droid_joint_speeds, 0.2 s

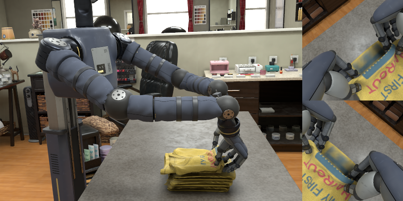R joints 63 15 -55 45 70 -79 -6, 631 -125 92, -49 2 -87, 75 53 -41, 5, tips 16 29 125, 23 48 125, 4 49 127, -13 47 121, -28 48 109. L joints 59 13 -66 69 55 -73 59, 596 -11 93, -38 -31 -87, -91 -2 41, 4, tips 16 -29 125, 24 -49 125, 2 -49 126, -13 -47 122, -28 -49 109. Torso joints 755. Base. Camera 834 -1110 543, -40 89 -23, 91 41 -4

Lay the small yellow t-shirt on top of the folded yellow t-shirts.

[0.00, -0.02, 0.00, -0.03, 0.00, 0.01, -0.02, 1.00, 0.000, 0.000, 0.000, 0.000, 0.000, 0.000, 0.000, 0.000, 0.000, 0.000, 0.000, 0.000, 0.000, 0.000, 0.000, -0.01, -0.01, 0.00, -0.02, 0.00, 0.02, -0.01, 1.00, 0.000, 0.000, 0.000, 0.000, 0.000, 0.000, 0.000, 0.000, 0.000, 0.000, 0.000, 0.000, 0.000, 0.000, 0.000, 0.000, 0.000, 0.000, 0.00]
